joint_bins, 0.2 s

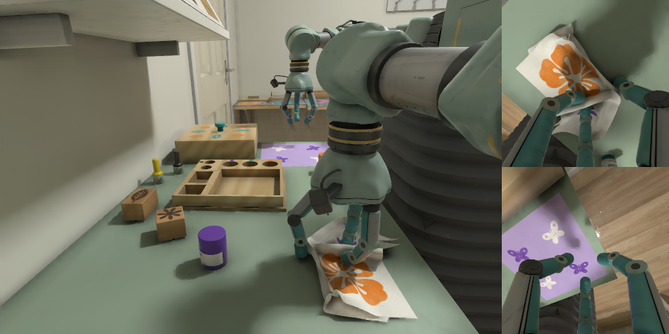R joints 106 70 -106 121 -118 104 -15, 393 -355 89, 0 0 -100, -85 -53 0, 42, tips 0 -29 146, 25 15 146, -25 14 146. L joints 72 55 -80 132 -138 114 36, 366 240 15, 0 0 -100, 100 -3 0, 34, tips 0 56 146, 8 -5 146, -8 -5 146. Torso joints 262. Base. Camera 455 566 261, 10 -93 -35, -99 -10 -3

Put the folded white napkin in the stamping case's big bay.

128 128 128 128 128 128 128 76 128 128 128 128 128 128 128 128 128 128 128 128 128 128 128 128 52 128 128 128 128 128 128 128 128 128 128 128 128 128
